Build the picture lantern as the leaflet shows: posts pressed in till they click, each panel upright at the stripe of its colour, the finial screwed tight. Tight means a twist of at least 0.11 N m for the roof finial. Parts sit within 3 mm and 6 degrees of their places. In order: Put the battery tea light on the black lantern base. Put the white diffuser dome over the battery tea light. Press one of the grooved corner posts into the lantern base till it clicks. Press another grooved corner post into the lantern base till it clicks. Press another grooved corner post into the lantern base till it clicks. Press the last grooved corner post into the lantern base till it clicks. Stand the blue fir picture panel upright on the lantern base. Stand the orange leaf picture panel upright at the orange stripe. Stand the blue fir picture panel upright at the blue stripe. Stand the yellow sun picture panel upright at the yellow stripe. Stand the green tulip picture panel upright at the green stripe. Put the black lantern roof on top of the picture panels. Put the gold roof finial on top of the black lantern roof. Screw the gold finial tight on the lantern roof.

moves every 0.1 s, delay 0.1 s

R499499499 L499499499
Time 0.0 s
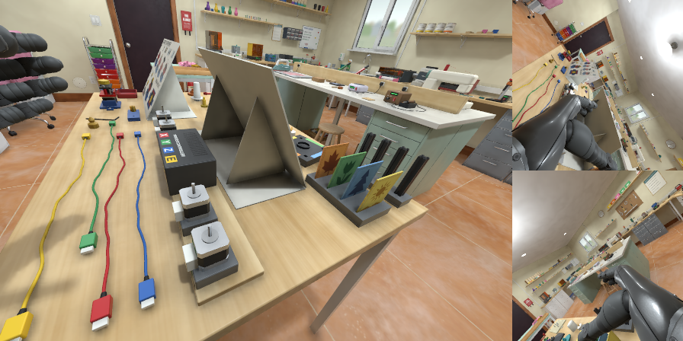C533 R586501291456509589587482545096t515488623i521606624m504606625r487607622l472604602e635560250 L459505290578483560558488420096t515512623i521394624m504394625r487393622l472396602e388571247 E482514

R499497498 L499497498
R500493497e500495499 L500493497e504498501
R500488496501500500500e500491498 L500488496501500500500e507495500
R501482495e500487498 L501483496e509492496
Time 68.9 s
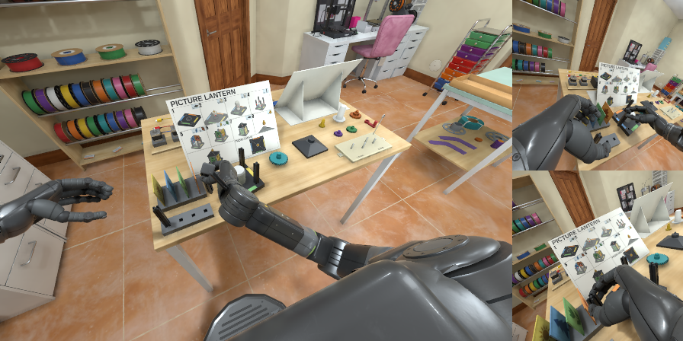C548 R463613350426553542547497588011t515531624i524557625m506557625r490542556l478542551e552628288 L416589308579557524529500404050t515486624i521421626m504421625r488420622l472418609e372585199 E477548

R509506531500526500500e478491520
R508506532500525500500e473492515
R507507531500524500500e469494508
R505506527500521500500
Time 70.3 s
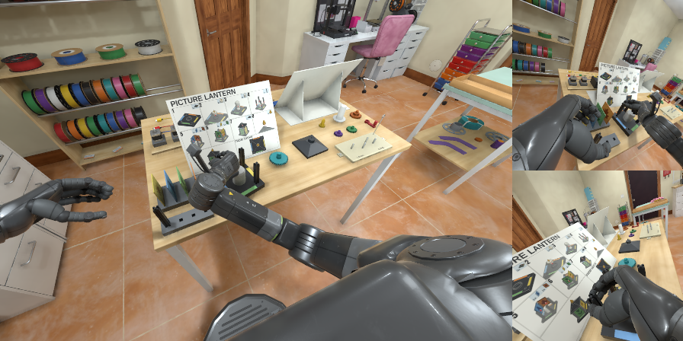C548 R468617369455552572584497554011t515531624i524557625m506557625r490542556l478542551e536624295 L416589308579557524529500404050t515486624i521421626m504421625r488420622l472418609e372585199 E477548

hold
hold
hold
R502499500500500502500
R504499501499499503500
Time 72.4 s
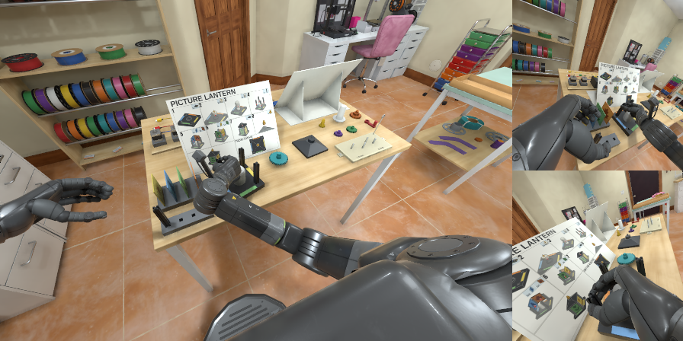C548 R469622370453552571583499555011t516531624i524557625m506557625r490543556l478542551e538625292 L416589308579557524529500404050t515486624i521421626m504421625r488420622l472418609e372585199 E477548

hold
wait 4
R502498500
Re501499503
hold
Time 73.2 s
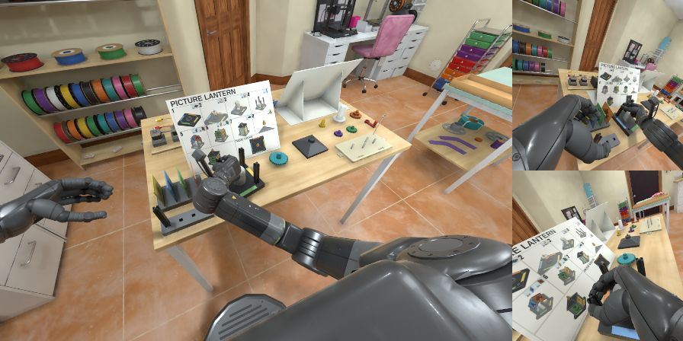C548 R469622369453552571583500555011t515531624i524557625m507557626r490543556l478542551e538625293 L416589308579557524529500404050t515486624i521421626m504421625r488420622l472418609e372585198 E477548

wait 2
Rt501507498i499497499m500497499
R502499499t501500500i500499500m500499500
Rt500499500i500501500m500501500
Rt500499500i500502500m500502500
Rt500499500i500503500m500503500
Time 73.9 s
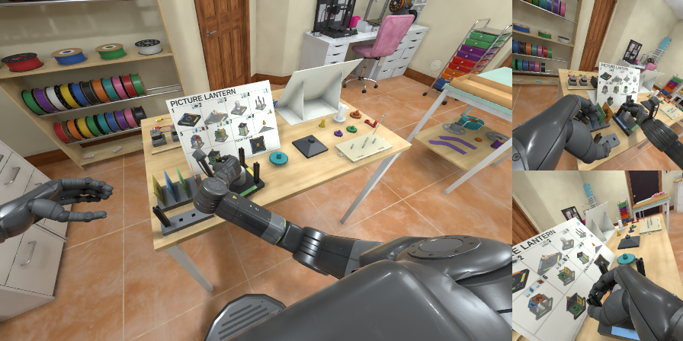C548 R469622369453552572583500555015t515528625i524558626m507558626r490543556l478542551e539625293 L416589308579557524529500404050t515486624i521421626m504421625r488420622l472418609e372585199 E477548

R501500499t500498500i500503500m500503500
Rt500493500i500510500m500510500r500498504l500499503
Ri500510500m500511500
Rt500496500r500498507l500498506
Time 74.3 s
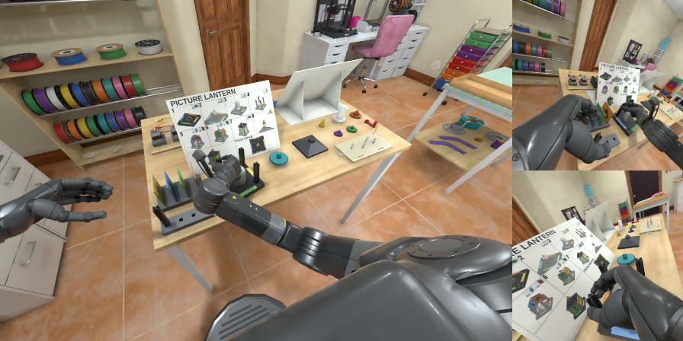C548 R469622369453552572583500555030t515523625i524567626m507567626r490541559l478541553e539625293 L416589308579557524529500404050t515486624i521421626m504421625r488420622l472418609e372585199 E477548

Rt500500499
Rt500501500m499500500r500500504l500500503
Rt500501500r500500502l501500502
Rm500499499r500500502
R501500500r500500502
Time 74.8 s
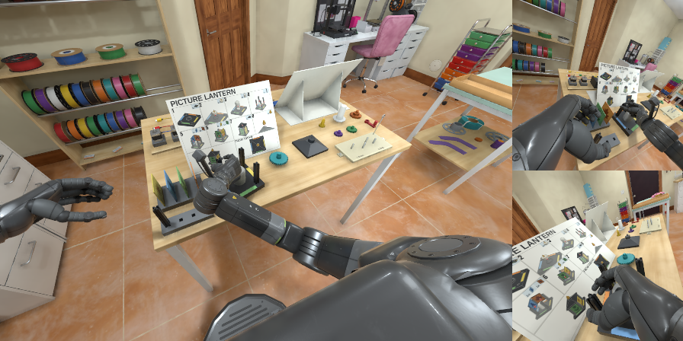C548 R469622369453552571583500555032t515523625i524570626m507570625r490540566l479539558e539625293 L416589308579557524529500404050t515486624i521421626m504421625r488420622l472418609e372585199 E477548

Rl500500501
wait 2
R506494493
R510489485t500499500i499502500m500502500
R511485476500496500500
R505484470500489500500e520504494
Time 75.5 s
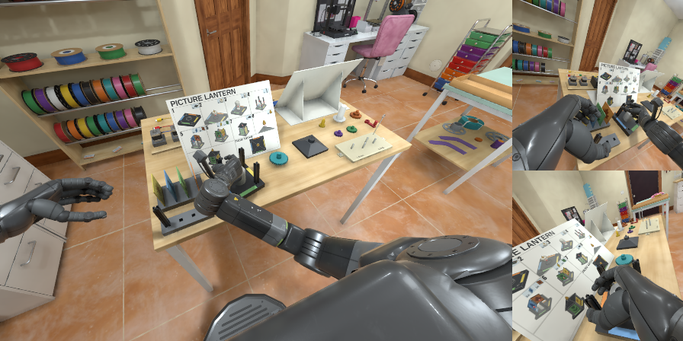C548 R471620365453552571583500555033t515523625i524571626m507571625r490541566l479539559e541626291 L416589308579557524529500404050t515486624i521421626m504421625r488420622l472418609e372585198 E477548

R492489468501479500500e527503497
R479495469501471500500e529500502
R471502470501466500500e529498505
R469503471500465500500e529495509
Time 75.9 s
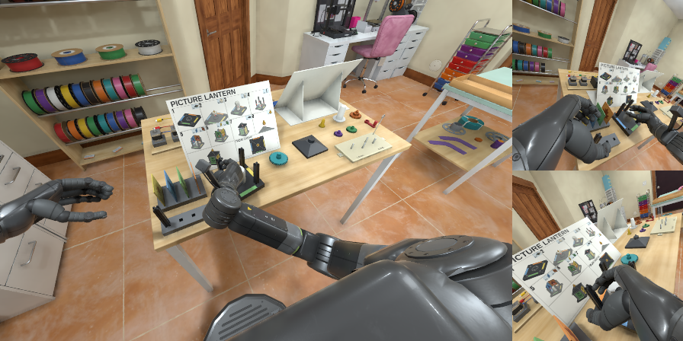C548 R466617353434552555563499578035t515522625i523572626m507572625r490541566l479539559e552627291 L416589308579557524529500404050t515486624i521421626m504421625r488420622l472418609e372585199 E477548

R469506472500465500500e528492513
R469509471501464500500e526488518
R470514473501464500500
R470518474500464499500
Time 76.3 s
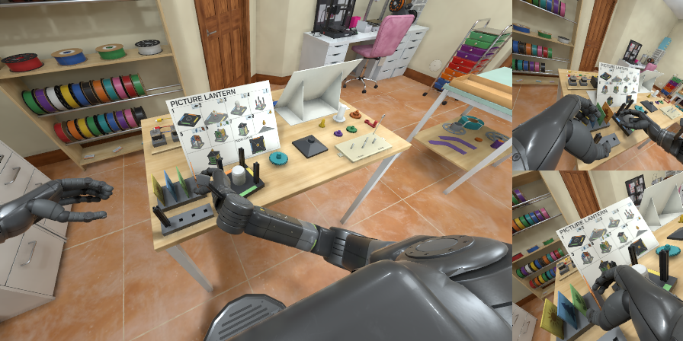C548 R452620340417552519521497598035t515522625i523572626m507572625r490541566l479539559e561623296 L416589308579557524529500404050t515486624i521421626m504421625r488420622l472418609e372585199 E477548

R470519475500464499500
R472519477500467500500e504476532
R477515482500473500500e500477530
R485510489500481500500e497481524
